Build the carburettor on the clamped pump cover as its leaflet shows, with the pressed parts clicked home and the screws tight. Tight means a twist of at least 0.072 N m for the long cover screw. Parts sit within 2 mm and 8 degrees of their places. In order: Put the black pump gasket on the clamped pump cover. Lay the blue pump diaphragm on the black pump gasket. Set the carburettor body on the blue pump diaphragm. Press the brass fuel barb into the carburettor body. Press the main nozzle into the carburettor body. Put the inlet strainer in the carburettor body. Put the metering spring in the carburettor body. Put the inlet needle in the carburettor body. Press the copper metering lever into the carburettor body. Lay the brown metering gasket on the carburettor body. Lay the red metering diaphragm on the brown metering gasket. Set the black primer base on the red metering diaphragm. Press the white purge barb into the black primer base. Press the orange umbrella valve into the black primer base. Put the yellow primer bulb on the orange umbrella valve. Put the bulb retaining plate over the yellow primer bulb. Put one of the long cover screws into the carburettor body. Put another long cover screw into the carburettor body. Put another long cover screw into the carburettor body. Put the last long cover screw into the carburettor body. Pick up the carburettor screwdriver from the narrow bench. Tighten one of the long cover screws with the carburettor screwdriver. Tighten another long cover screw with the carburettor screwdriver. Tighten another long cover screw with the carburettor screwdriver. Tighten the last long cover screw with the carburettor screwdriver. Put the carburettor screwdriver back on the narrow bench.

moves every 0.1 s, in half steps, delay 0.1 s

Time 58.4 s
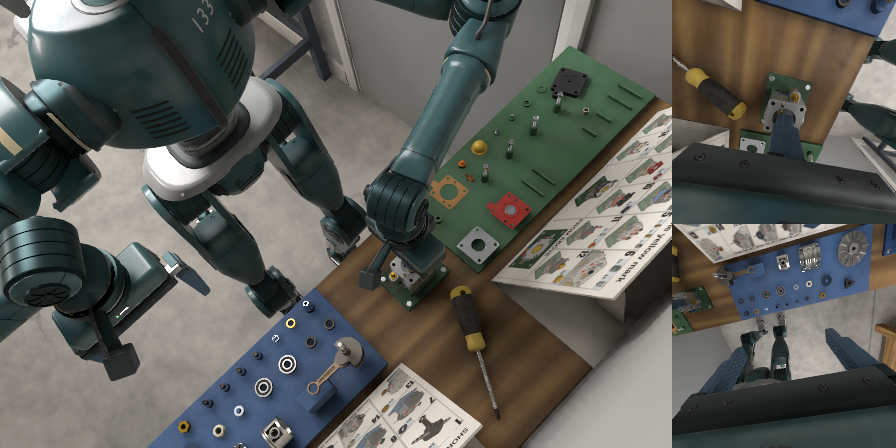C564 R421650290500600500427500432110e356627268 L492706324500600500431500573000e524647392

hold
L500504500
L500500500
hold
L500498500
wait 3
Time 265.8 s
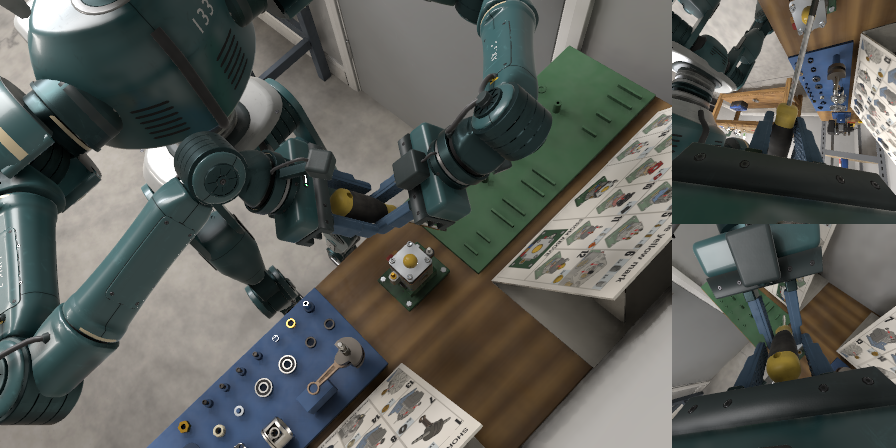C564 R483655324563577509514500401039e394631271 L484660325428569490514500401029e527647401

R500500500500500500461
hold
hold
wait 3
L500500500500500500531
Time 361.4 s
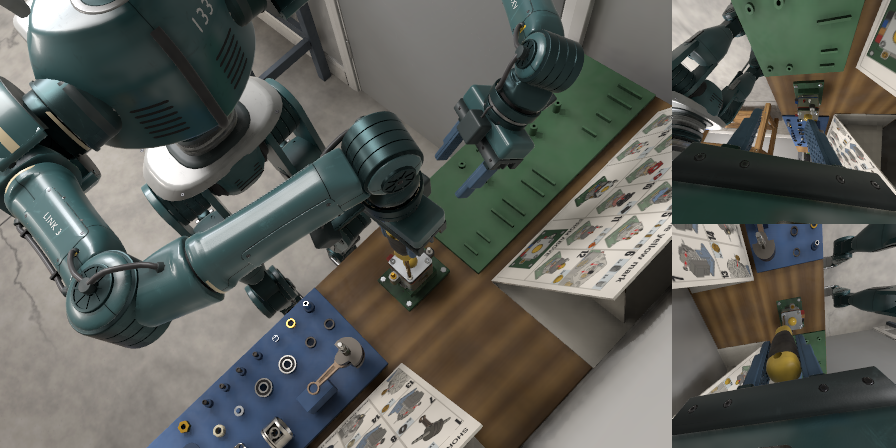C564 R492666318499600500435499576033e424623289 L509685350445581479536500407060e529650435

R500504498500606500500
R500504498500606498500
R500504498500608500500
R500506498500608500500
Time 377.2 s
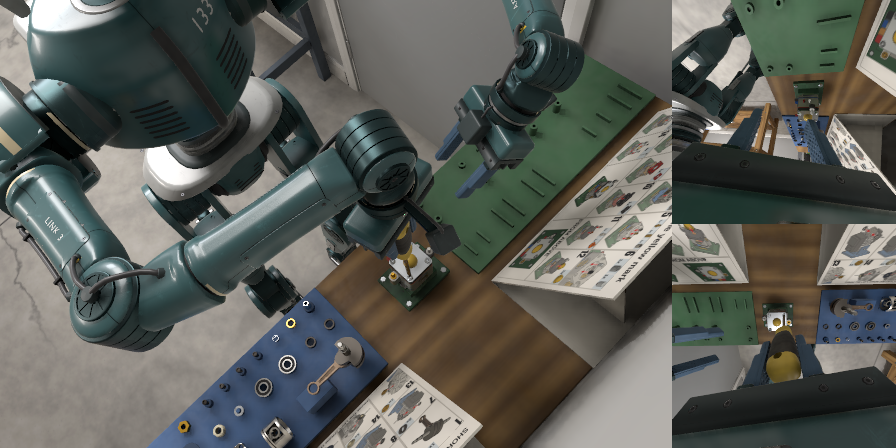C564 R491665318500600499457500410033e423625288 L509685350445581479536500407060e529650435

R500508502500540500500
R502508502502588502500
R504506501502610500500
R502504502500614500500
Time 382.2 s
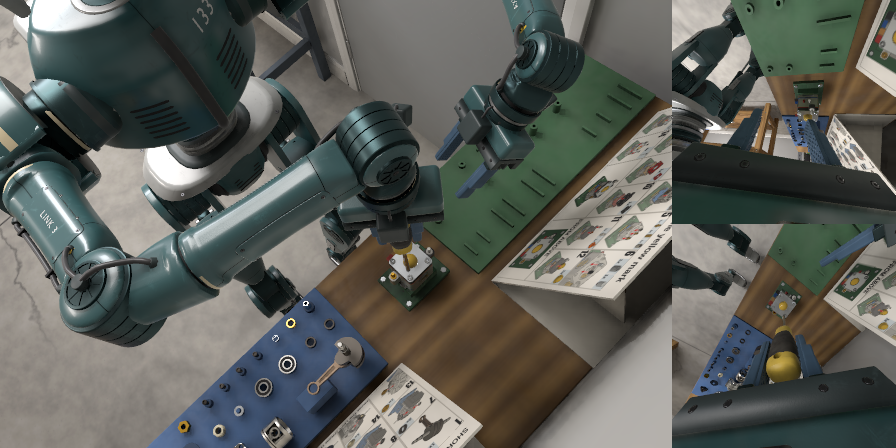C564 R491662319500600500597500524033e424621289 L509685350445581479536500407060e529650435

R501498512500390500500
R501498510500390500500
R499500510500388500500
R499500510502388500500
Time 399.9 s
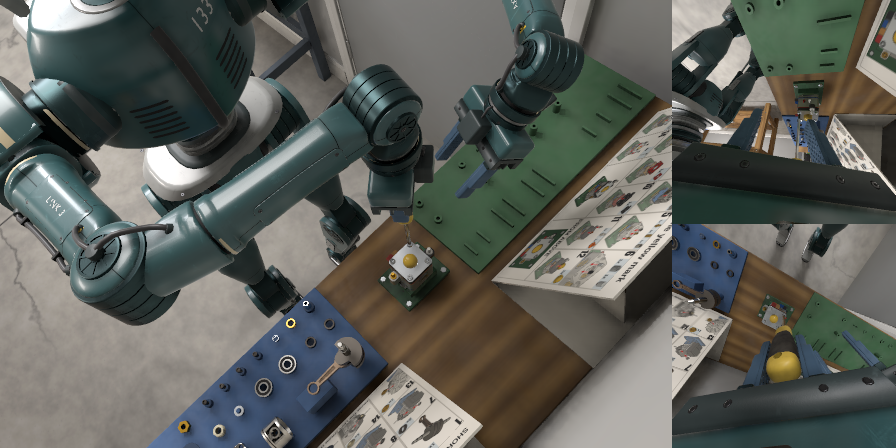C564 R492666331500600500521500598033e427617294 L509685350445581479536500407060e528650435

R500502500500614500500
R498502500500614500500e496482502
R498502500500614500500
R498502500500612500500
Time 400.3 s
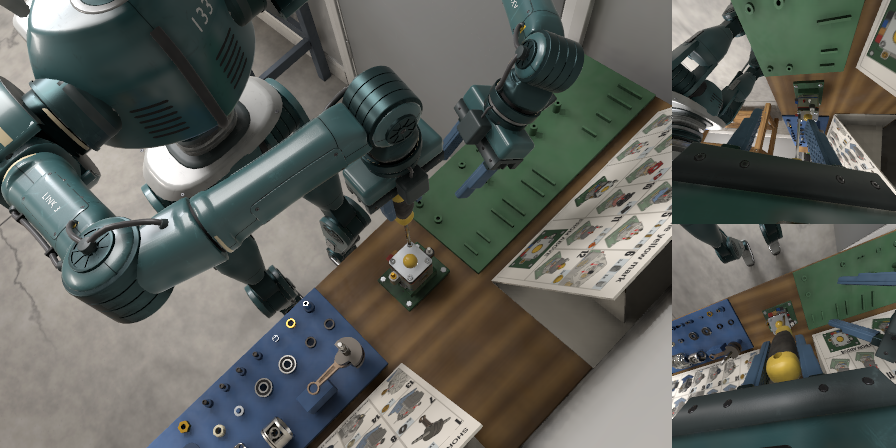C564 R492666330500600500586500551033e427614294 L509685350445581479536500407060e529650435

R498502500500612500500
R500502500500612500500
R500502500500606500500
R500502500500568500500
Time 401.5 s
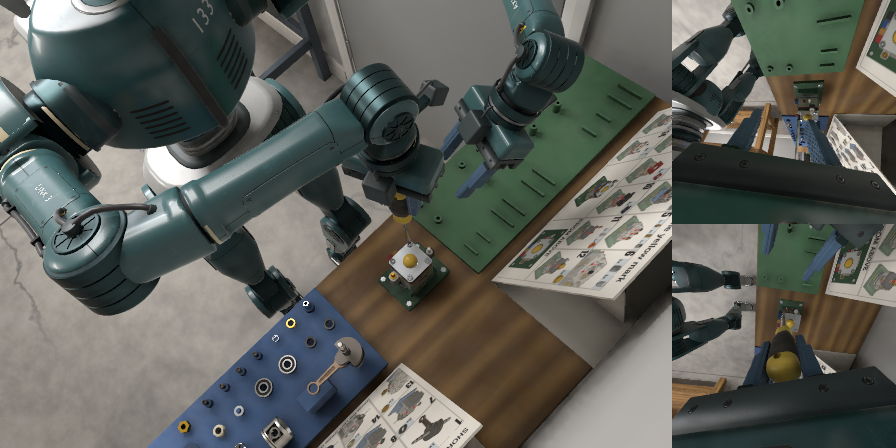C564 R492665331500600500596500474033e426611295 L509684350445581479536500407060e529650435

R502500500500388500500
R502500500500386500500
R500500502500386500500
R500500502500386500500
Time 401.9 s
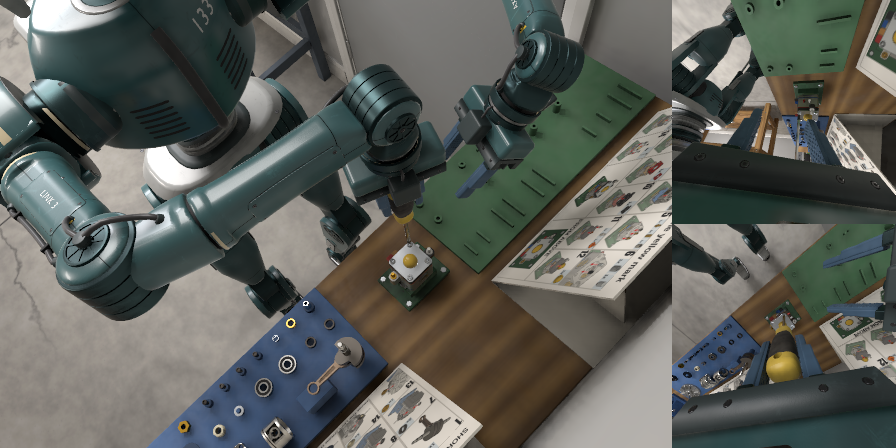C564 R492665330499600500590500543033e426613295 L509685350445581479536500407060e529650435

R500500502500386500500
R500500502500388500500
R500498502502388500500
R500500502502386500500
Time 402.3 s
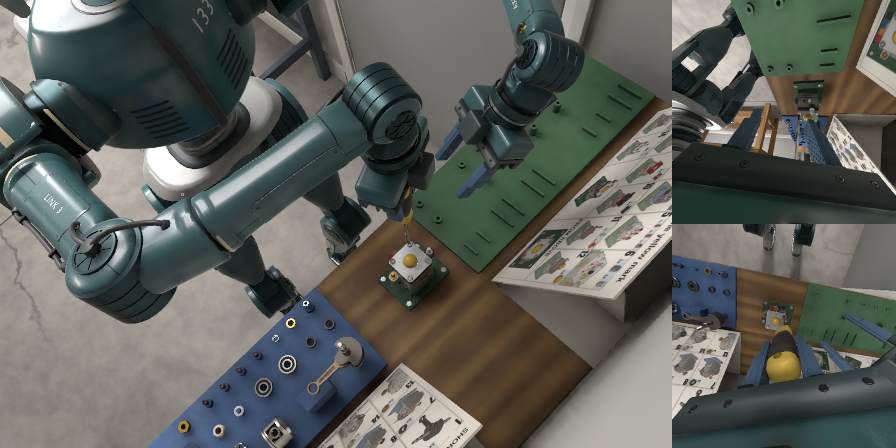C564 R492665331499600500520500598033e427617294 L509685350445581479536500407060e529650435

R500498500500386500500
R500498500500388500500
R500500502500388500500
R498502502502388500500
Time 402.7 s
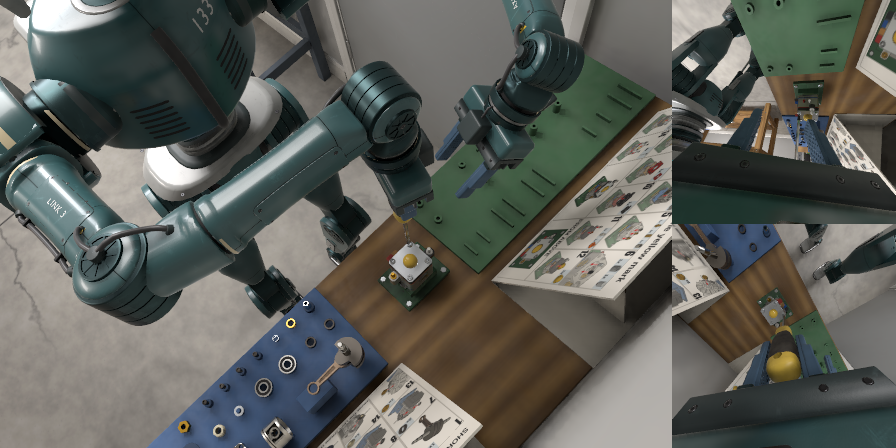C564 R492665331499600500442500582033e428619294 L509685350445581479536500407060e529650435

R498500502500386500500
R498498500500386500500
R498498500500386500500
R498500500500388500500
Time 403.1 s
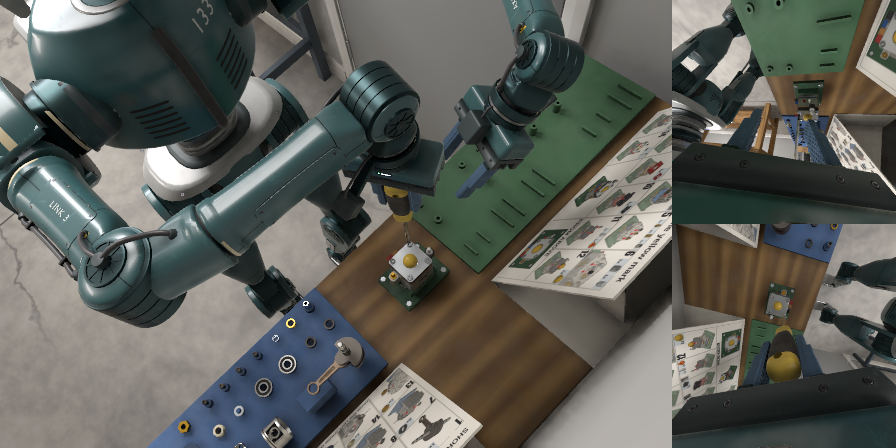C564 R492665332499600500403500523033e428620294 L509685350445581479536500407060e529650435

R500500500500388500500
R500500500500386502500
R500500498500386502500
R498500498500388500500
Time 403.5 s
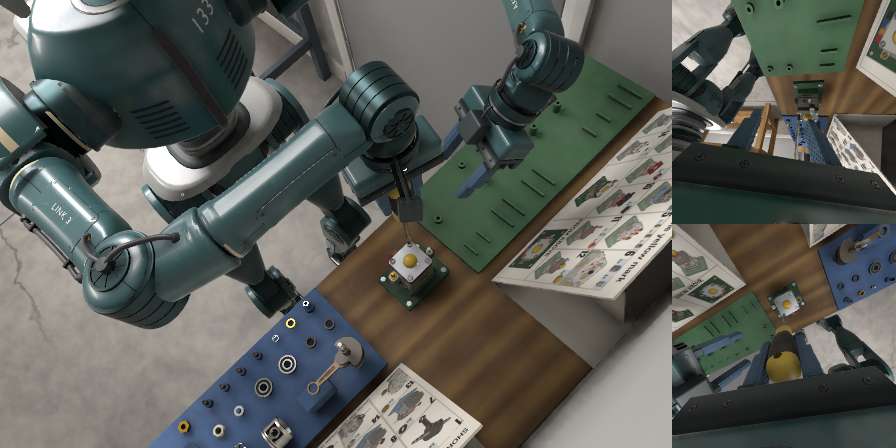C564 R491665332499600499417499445033e428622294 L509685350445581479536500407060e529650435

R498500498502396500500
R498504500500432500500
R498508500500480500500
R498508502500540500500
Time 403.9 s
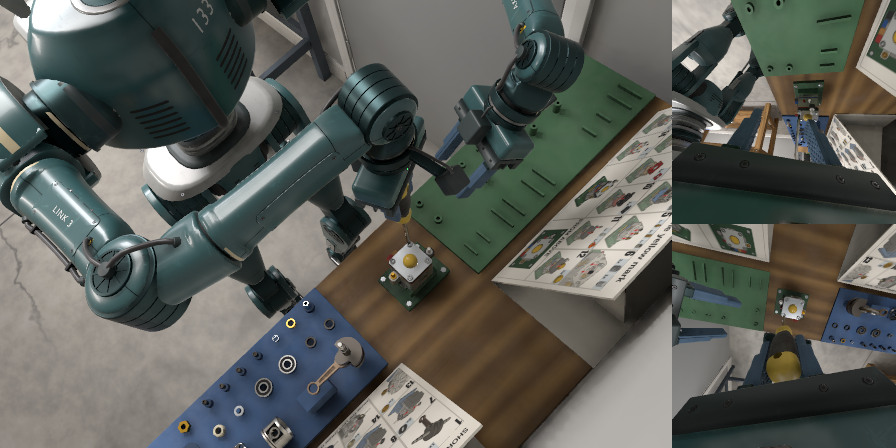C564 R491665331500600499462499407033e428623293 L509685350445581479536500407060e529650435

R500504502500586502500
R500504502500610502500
R500504502500614502500
R500504502500614500500
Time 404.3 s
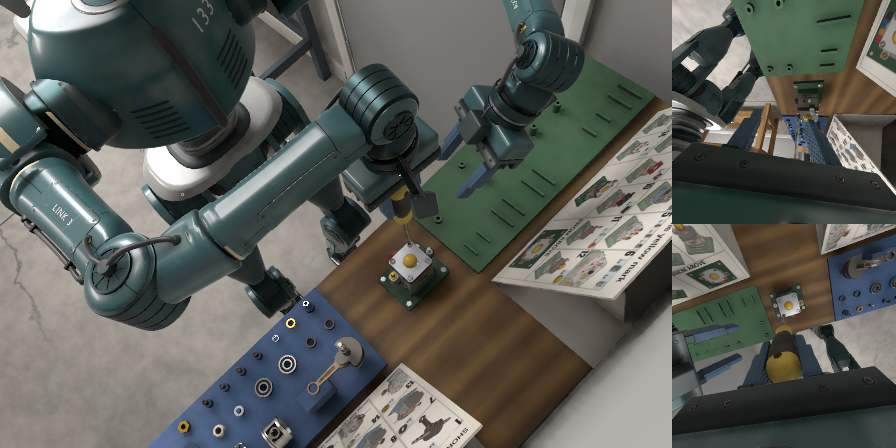C564 R491666332500600499411500454033e428622293 L509685350445581479536500407060e529650435

R502502500500614500500
R502502500500614500500
R500502500500614502500
R500502500500612500500
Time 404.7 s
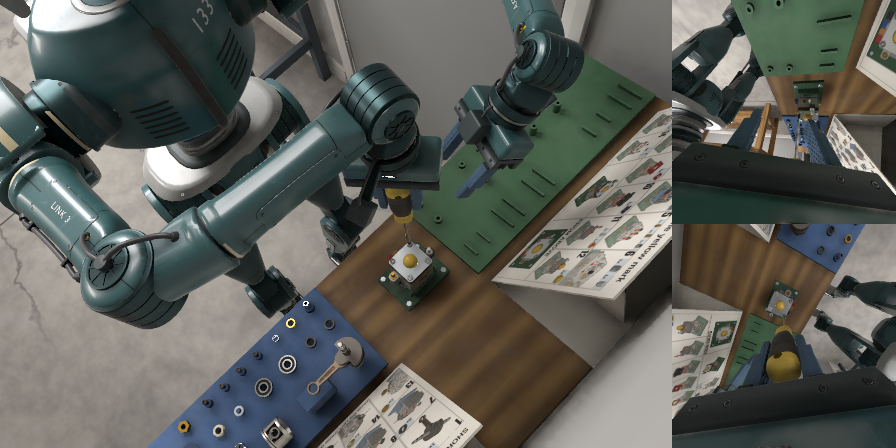C564 R492666332500600500406500534033e428621294 L509685350445581479536500407060e529650435

R500502498500612500500
R500504498500614500500
R502504498500614502500
R502504498500612502500
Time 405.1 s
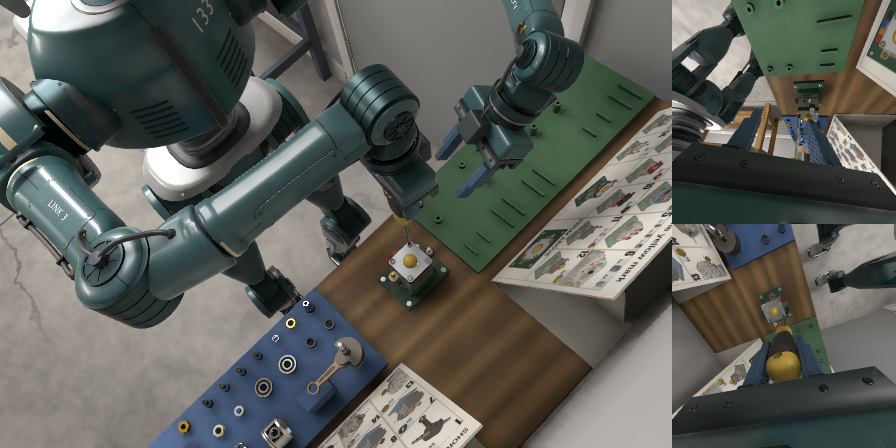C564 R492666331500600500452500588033e427619294 L509684350445581479536500407060e529650435

R502504498500612502500
R500504498500614500500
R498502498500614500500
R498502498500614500500
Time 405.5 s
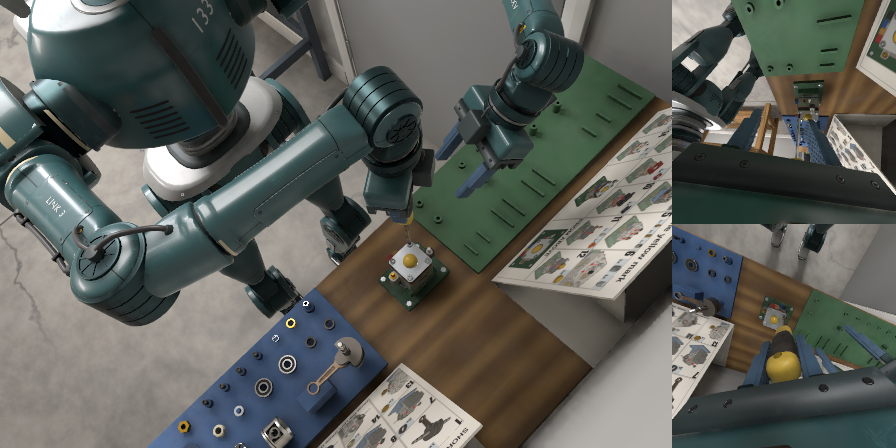C564 R492666331500600500540500592033e427617294 L509685350445581479536500407060e529650435

R498504498500612500500
R498502500500612502500
R498502500500614502500
R498502500500614502500
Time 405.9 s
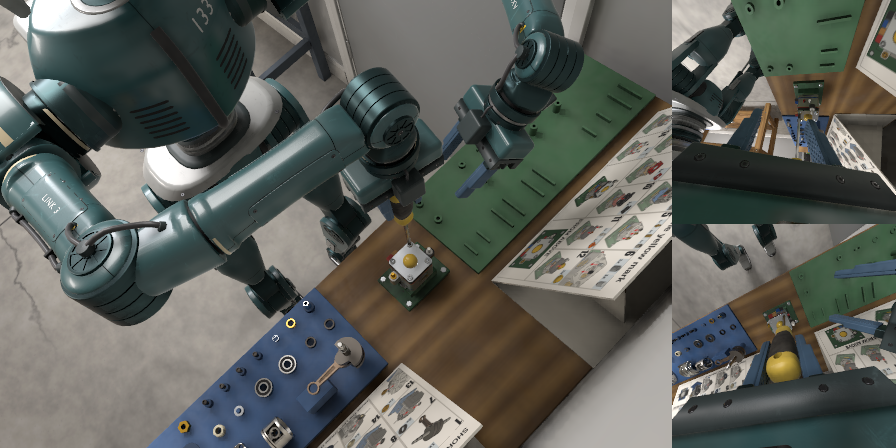C564 R492666330500600500594500533033e426615294 L509685350445581479536500407060e529650435

R498502500500612500500
R498502500500612500500
R498502500500606502500
R498504500500570502500
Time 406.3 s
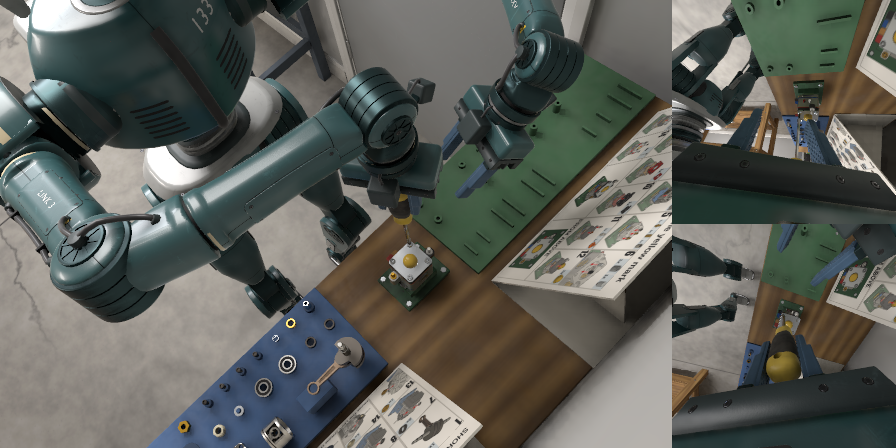C564 R491666330500600500590500456033e426612294 L509685350445581479536500407060e529650435

hold
hold
hold
R500498498
R500494498500492502500
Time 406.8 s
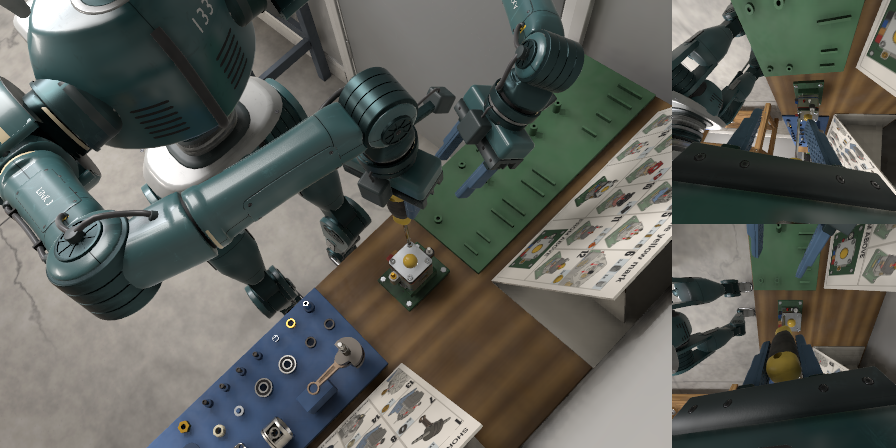C564 R491666330500600500584500445033e426611294 L509685350445581479536500407060e529650435

R502494498500454500500
R502496500500412500500
R502498500500392500500
R502500502500388500500
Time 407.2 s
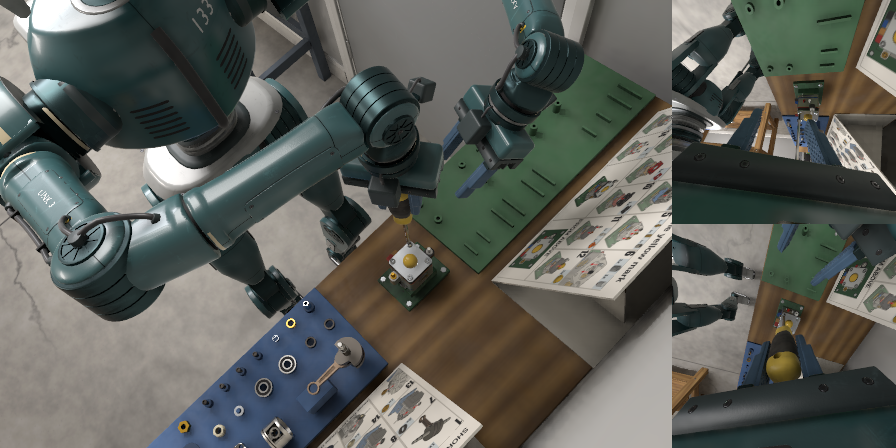C564 R492665330500600500599500484033e426612294 L509684350445581479536500407060e529650435

R502500502500386500500
R502498502500386500500
R502498502500386500500
R502500502502388500500
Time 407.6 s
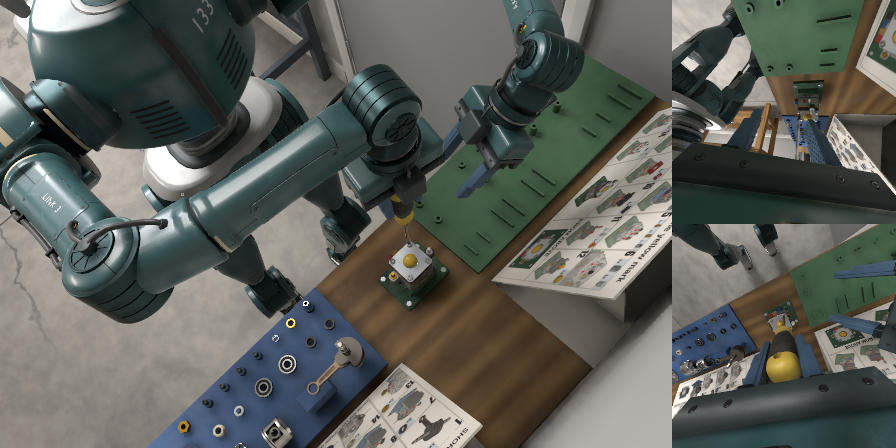C564 R492665330500600500579500561033e427615294 L509685350445581479536500407060e529650435

R500502504502388500500
R500500502500386500500
R500498502500386500500
R500500502500386500500
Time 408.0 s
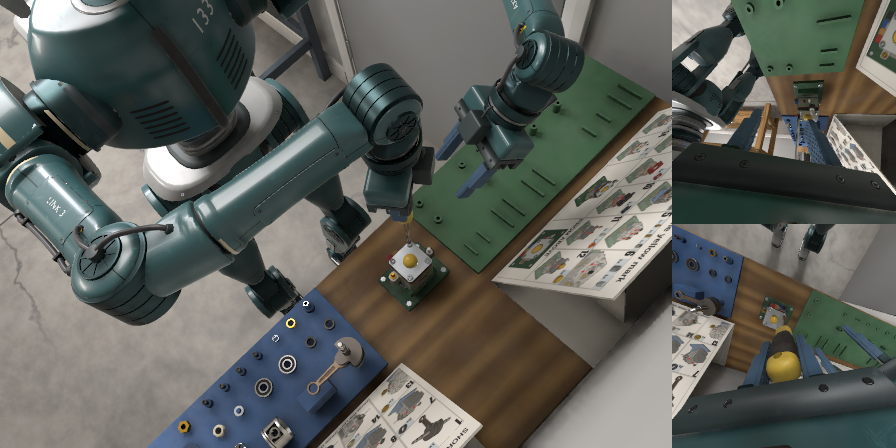C564 R492665331499600500500500600033e428618294 L509685350445581479536500407060e529650435

R500500502500386500500
R500500502500386500500
R498500502502388500500
R498500500502388500500
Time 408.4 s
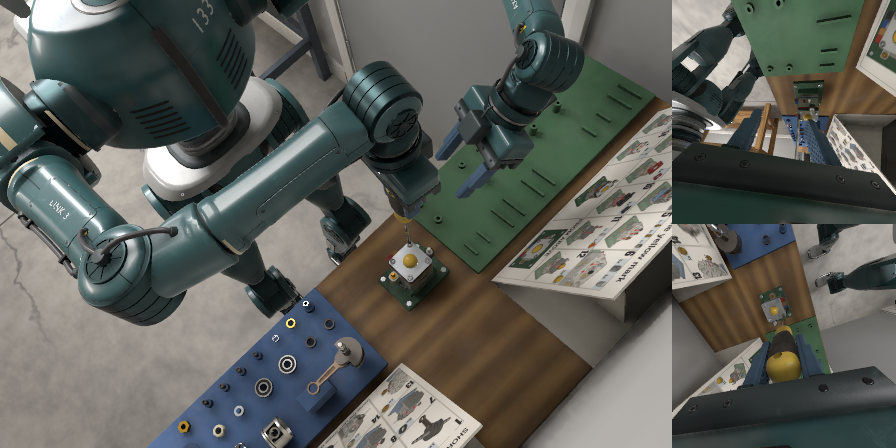C564 R492665332499600500427500568033e428620294 L509685350445581479536500407060e529650435

R498500498500386500500
R498500500500386500500
R498500500500388500500
R500498500500388500500
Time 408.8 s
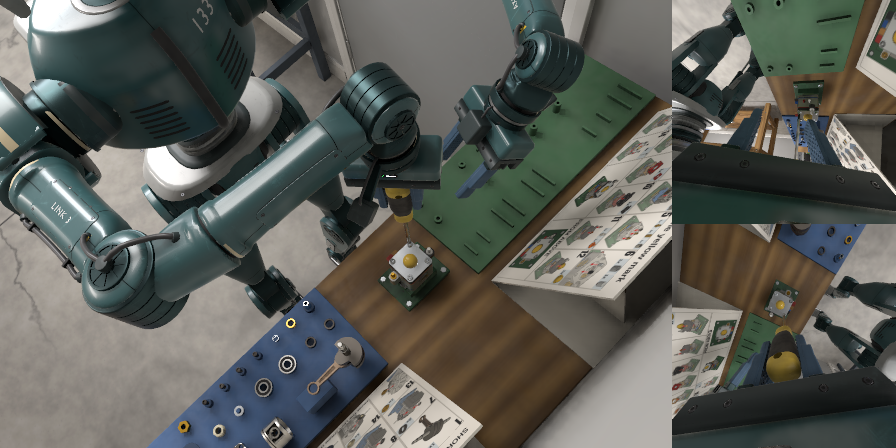C564 R492665332500600500400500503033e428621294 L509685350445581479536500407060e529650435

R498498498500386500500
R498498500500386502500
R498500498500388502500
R500502500500394500500
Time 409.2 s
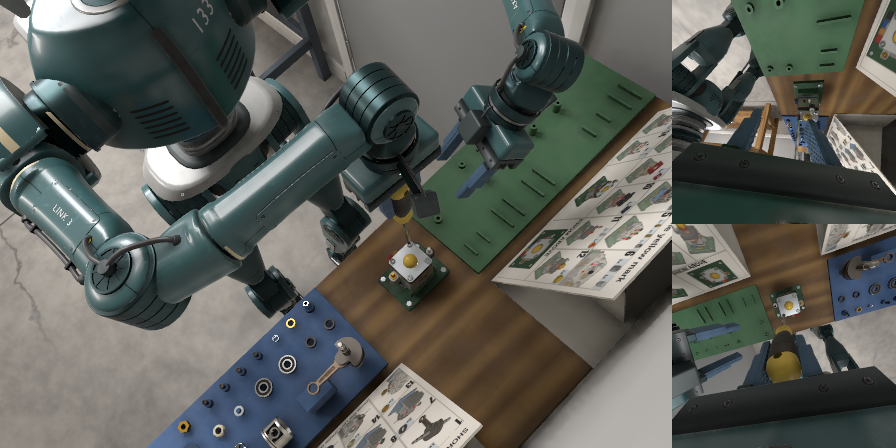C564 R491665331499600500429499429033e428622294 L509685350445581479536500407060e529650435

R498506498500432500500
R498508500500480500500
R498506500500542500500
R498506502500588500500
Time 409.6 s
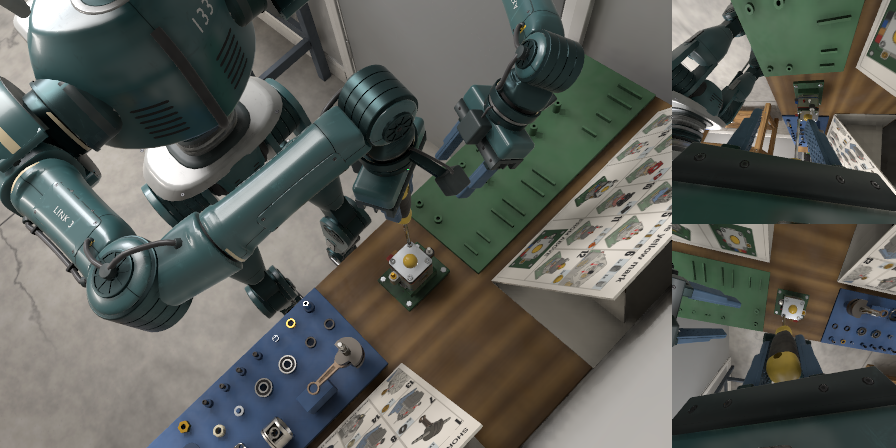C564 R491666331500600499452500412033e428623293 L509684350445581479536500407060e529650435

R500504502500610500500
R500504502500614502500
R502504502500614502500
R502504500500614502500
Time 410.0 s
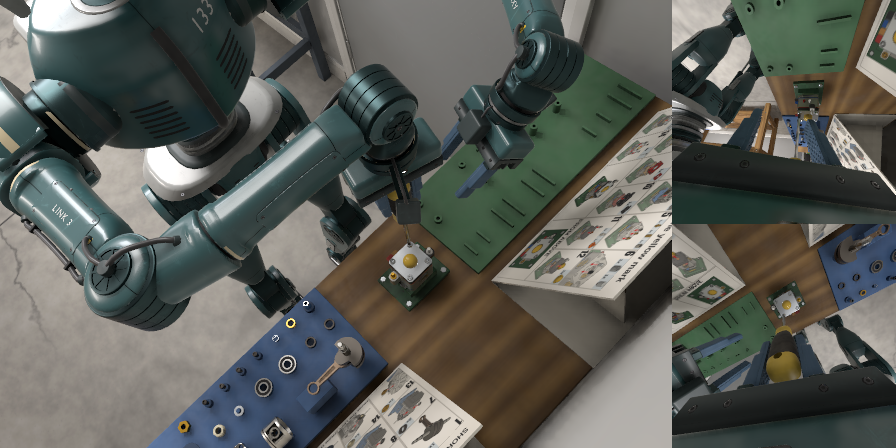C564 R491666332500600499407500464033e428623293 L509685350445581479536500407060e529650435

R502504500500614500500
R500504500500614500500
R502504500500614500500
R502502500500614500500
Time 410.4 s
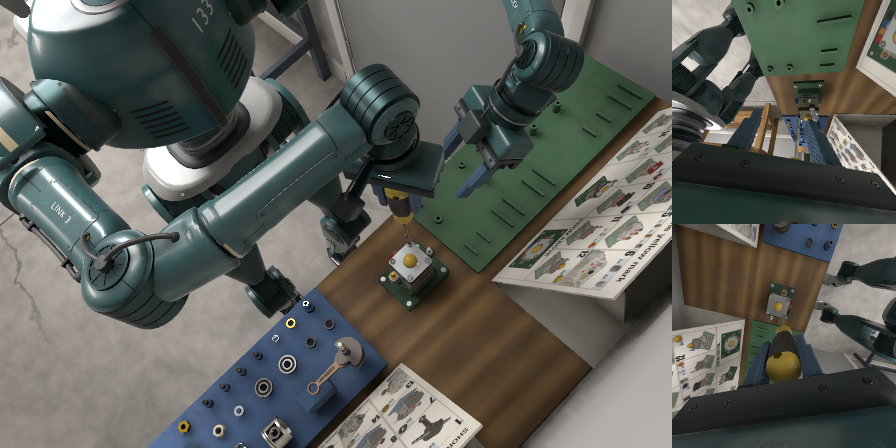C564 R492666332500600500410500543033e428621294 L509685350445581479536500407060e529650435

R502502500500614502500
R502502500500614500500
R500502498500614500500
R500502498500614500500
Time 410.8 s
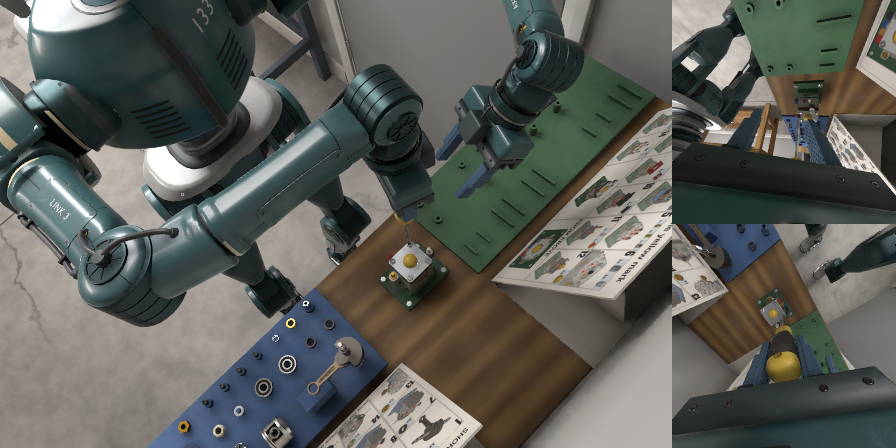C564 R492666331499600500480500598033e428619294 L509685350445581479536500407060e529650435

R500502498500612500500
R500502498500612500500
R498502498500614500500
R498502498500614500500
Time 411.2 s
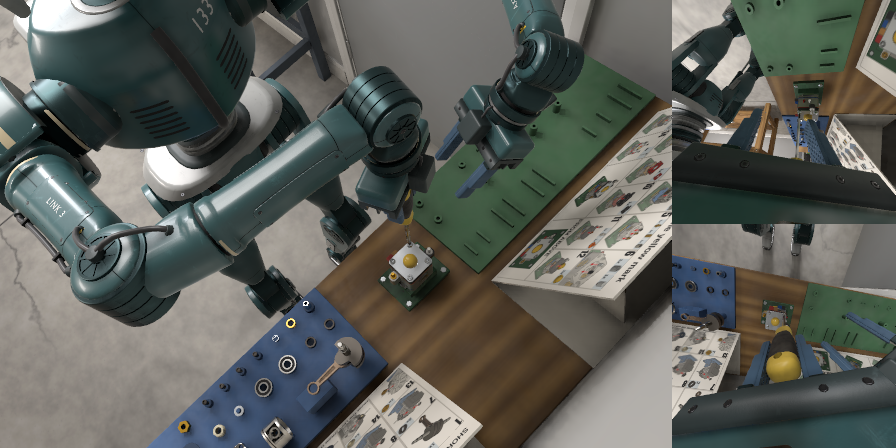C564 R492666331500600500549500587033e427618294 L509685350445581479536500407060e529650435

R500502498500614500500
R500502500500612502500
R500502500500612500500
R498502500500612500500
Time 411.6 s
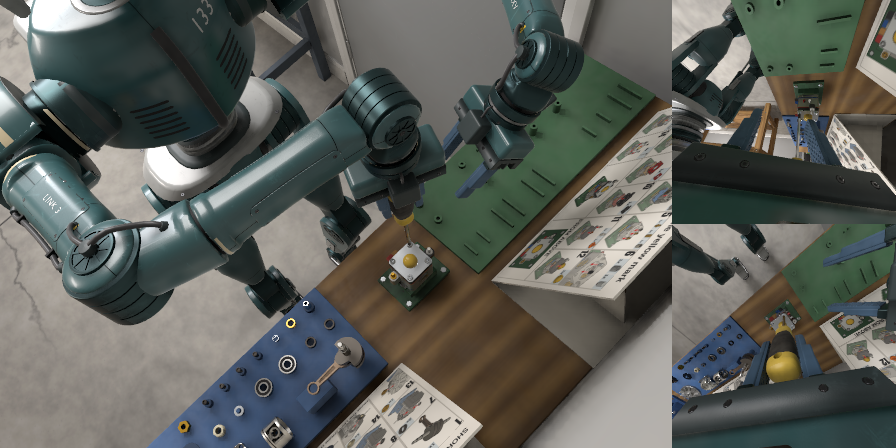C564 R492666330500600500599500513033e427615294 L509685350445581479536500407060e529650435

R498502500500614500500
R498502500500606500500
R500502502500568500500
hold
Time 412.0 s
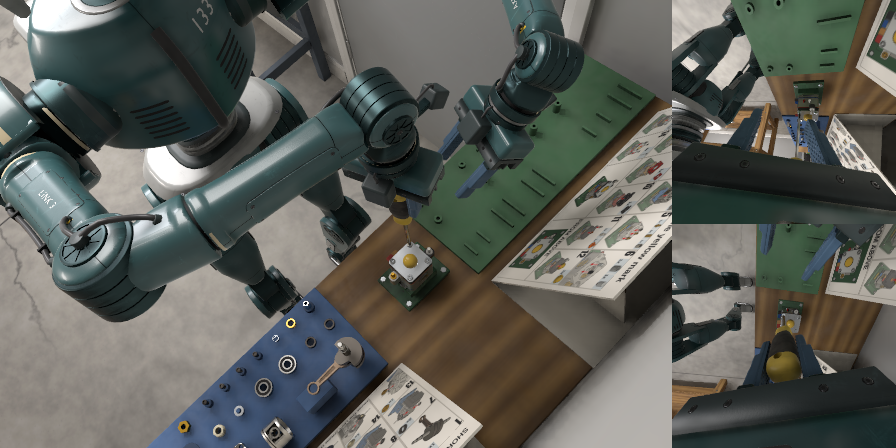C564 R491666330500600500585500447033e426612294 L509685350445581479536500407060e529650435

hold
hold
R500498500
R500494498500494500500
R500492498500460500500
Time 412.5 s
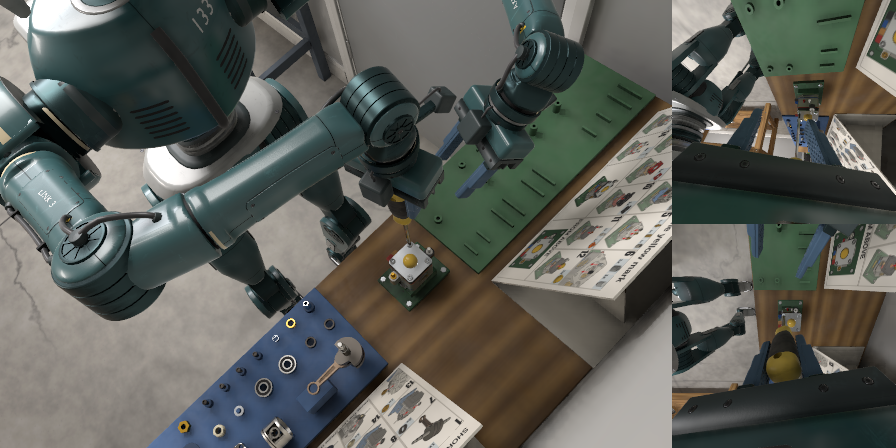C564 R492666330500600500584500446033e426612295 L509685350445581479536500407060e529650435

R502494498500420500500
R502498500502400500500
R502500500500398500500
R502500502500398500500
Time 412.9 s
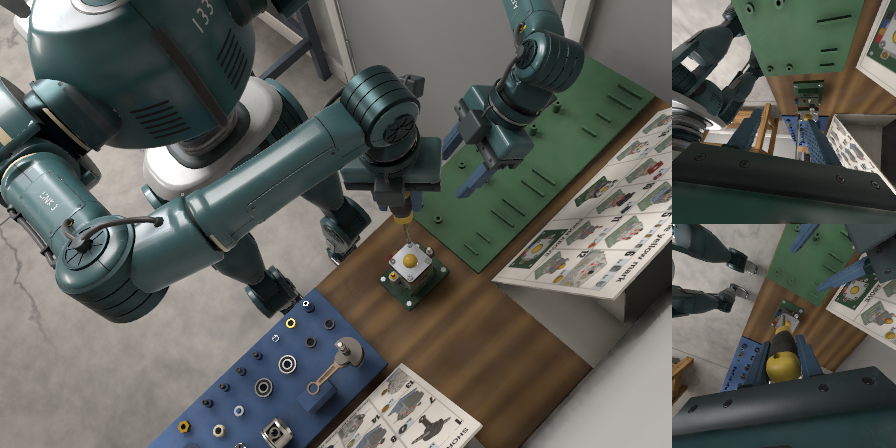C564 R492665330500600500600500508033e426614294 L509685350445581479536500407060e529650435

R502500502500398500500
R502500500500398500500
R500500500500398500500
R500500502500398500500
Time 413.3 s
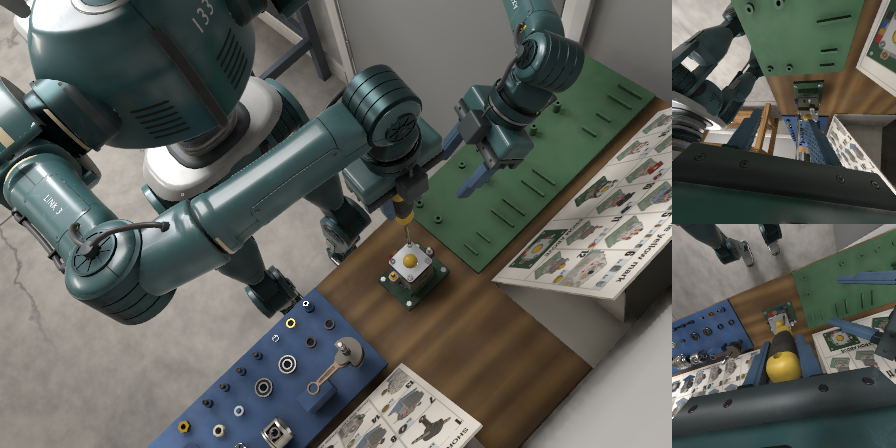C564 R492665330500600500568500573033e427617294 L509685350445581479536500407060e529650435

R500500502500398500500
R500500502500396500500
R500500502502396500500
R500500502502398500500
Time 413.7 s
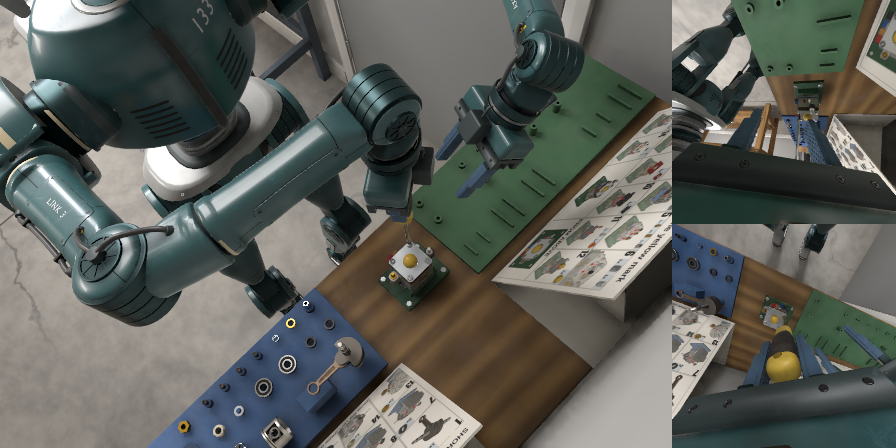C564 R492665331500600500510500600033e427618294 L509685350445581479536500407060e529650435

R500498502500398500500
R500498502500398500500
R498500502500398500500
R498500502500398500500
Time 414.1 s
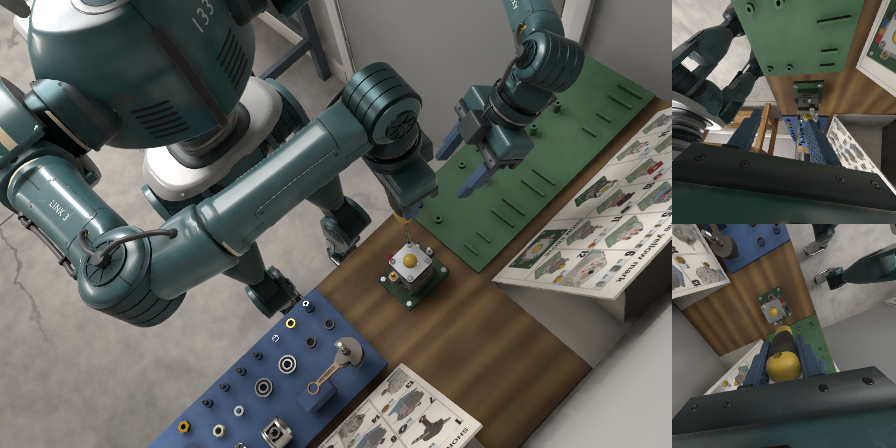C564 R492665331499600500440500580033e428620294 L509685350445581479536500407060e529650435

R498502500500404500500
R498506500500438500500
R498508500
hold
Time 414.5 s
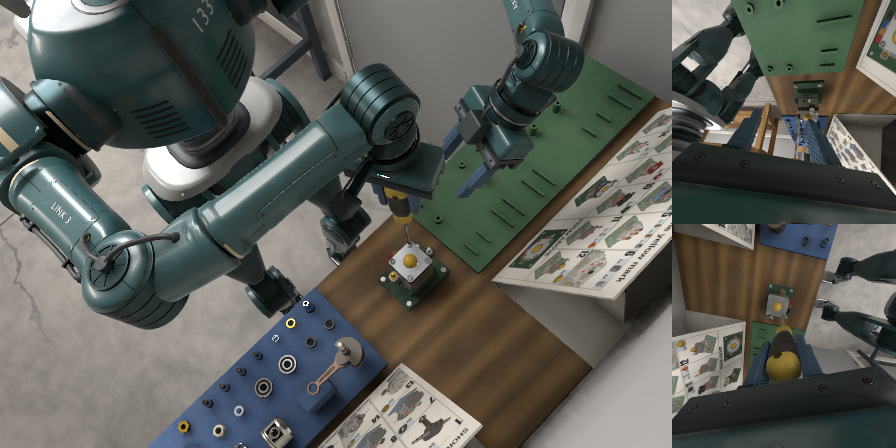C564 R492666331500600500407500537033e428621294 L509685350445581479536500407060e529650435

R498504500500500502500
hold
hold
R500504500500532502500
R500504500500562502500
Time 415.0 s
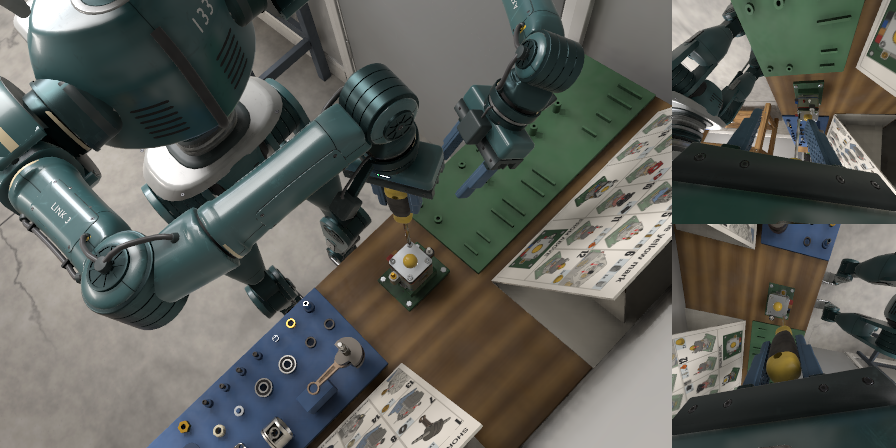C564 R492666332500600499408500538033e428621293 L509685350445581479536500407060e529650435

R500504500500578502500
R500502500500578500500
R500502500500578500500
R500504498500576502500
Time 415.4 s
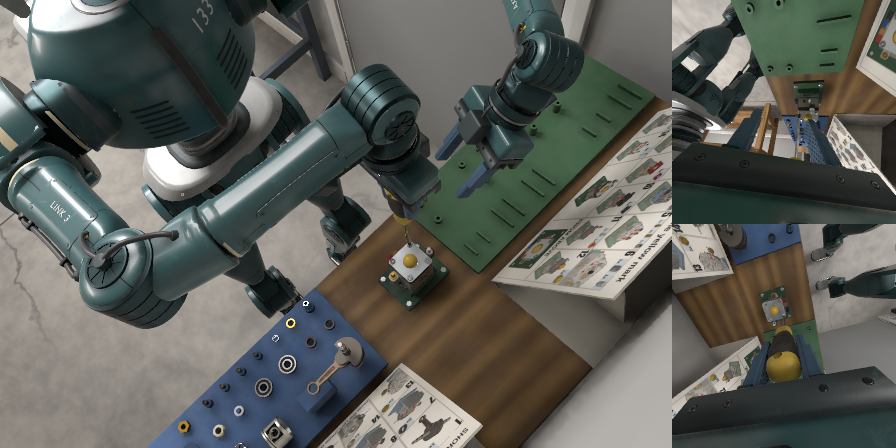C564 R492666331500600499447500585033e428620294 L509685350445581479536500407060e529650435

R502502498502576502500
R502502500500578500500
R502502500500578500500
R502502500500576500500
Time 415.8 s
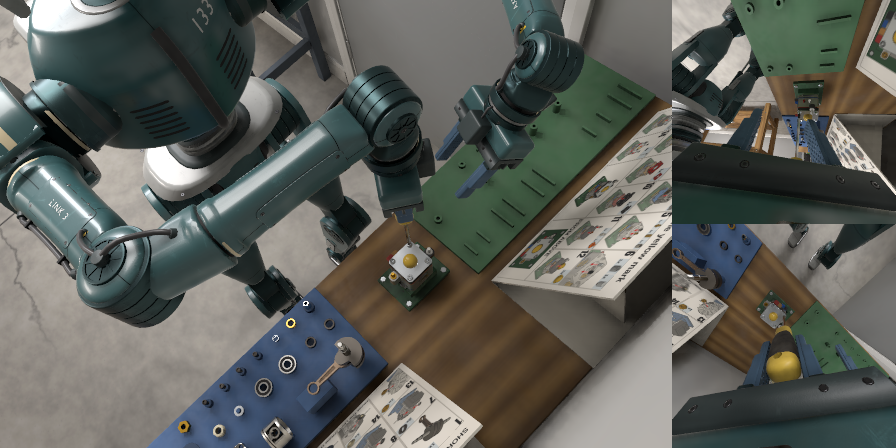C564 R492666331499600500493500600033e428620294 L509685350445581479536500407060e529650435

R502502500500576500500
R500502500500576500500
R500502498500576500500
R500502498500576500500
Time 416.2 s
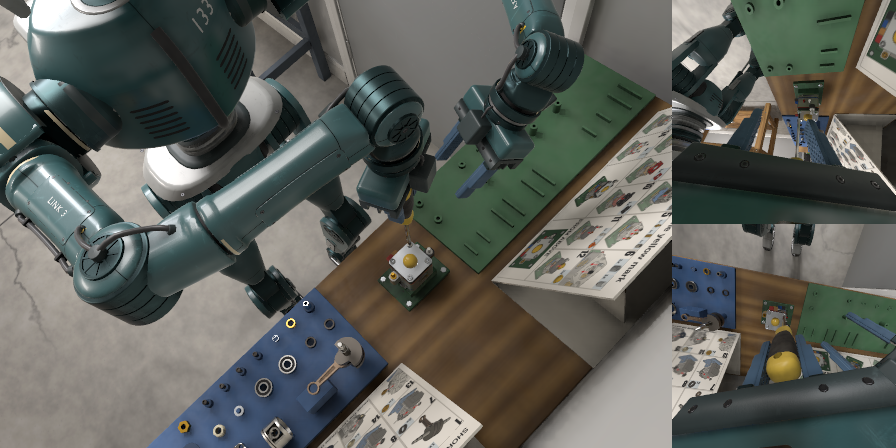C564 R493666331499600500546500589033e428618294 L509685350445581479536500407060e529650435

R500502500500576500500
R500502500500578500500
R500502500500576498500
R498504500500576498500
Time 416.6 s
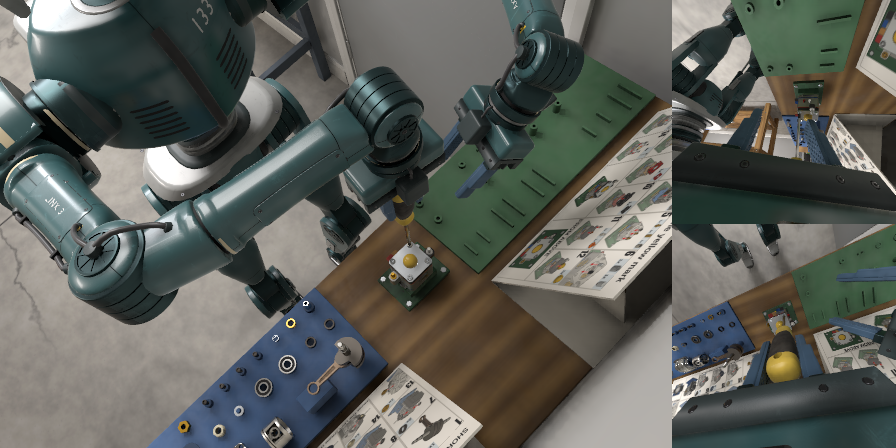C564 R492666330499600500586501550033e427617294 L509685350445581479536500407060e529650435

R498504500500576500500
R500504498500574500500
R500504498500558500500
R500500500500494500500
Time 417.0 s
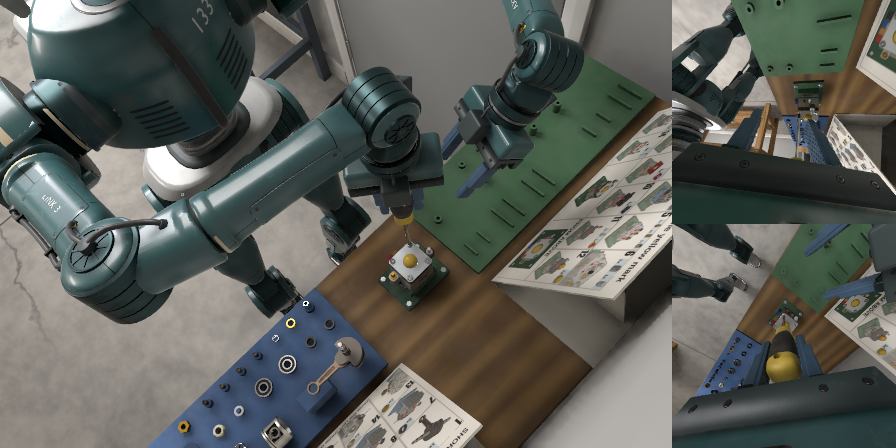C564 R492666330500600500600500497033e427615294 L509685350445581479536500407060e529650435

hold
hold
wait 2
R500496500
R500490498
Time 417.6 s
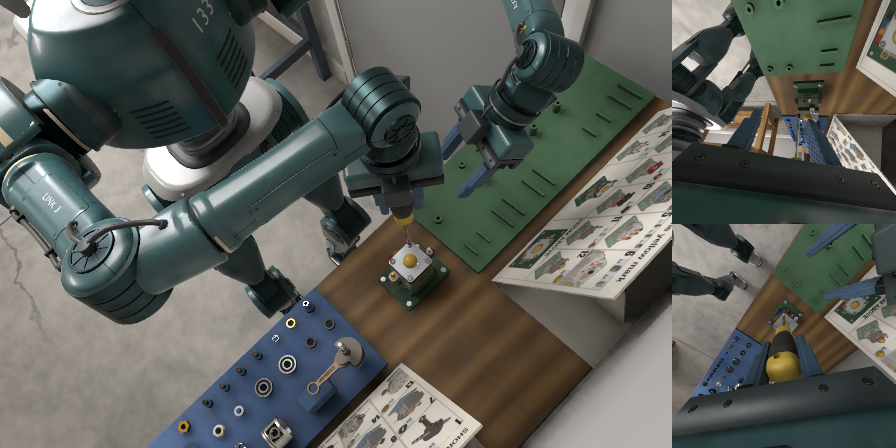C564 R492666330500600500600500509033e427615294 L509685350445581479536500407060e529650435

R502474500500494500500
R502464500500482498500
R502466502499458494500
R502478500501434490500
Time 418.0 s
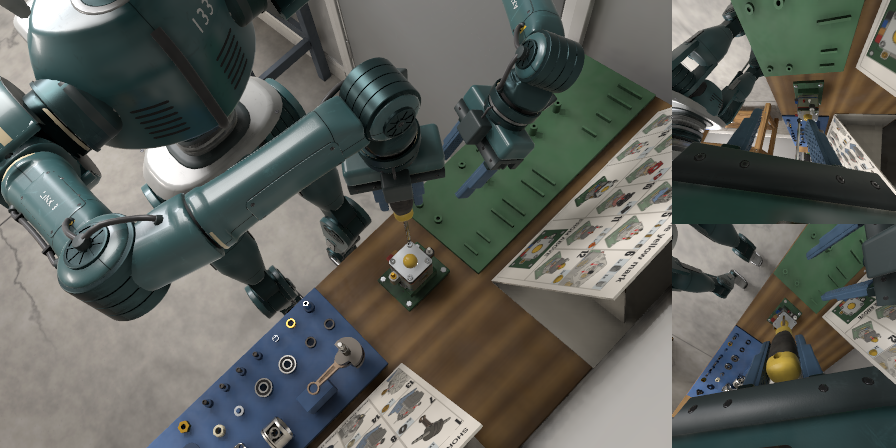C564 R492662330500600500599500515033e426613295 L509685350445581479536500407060e529650435

R502486500499420488500
R500488498496414486500
R498490500494410487500
R496492499492410487500
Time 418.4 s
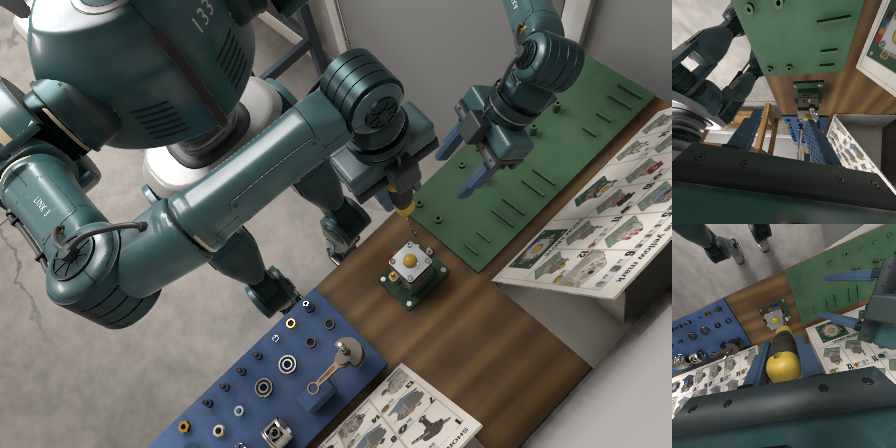C564 R493658330508600501577493563033e424613292 L509685350445581479536500407060e529650435

R496494497490412487500
R493492493488412485500
R493494495486412486500
R493498495484412486500
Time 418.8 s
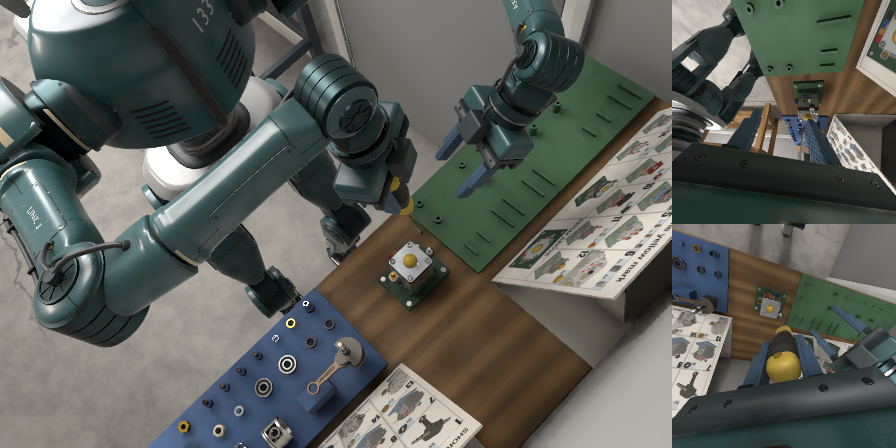C564 R491656329519598502514495599033e419616286 L509685350445581479536500407060e529650435

R494500497482412486500
R492498497480412484500
R492498497478414485500
R494500497476416485500
